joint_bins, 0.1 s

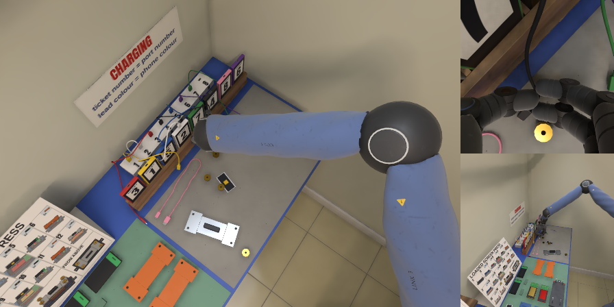R joints -5 118 -43 88 -44 12 -83, 401 -1057 848, -3 -31 -95, -99 12 -1, 0, tips 0 -10 159, 15 7 161, -15 5 160. Torso joints 596. Base. Camera 427 -610 1880, -8 -35 -94, -98 19 1

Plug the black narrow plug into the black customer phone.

128 129 125 127 130 130 123 0 128 128 128 128 128 128 128 128 128 128 128 128 128
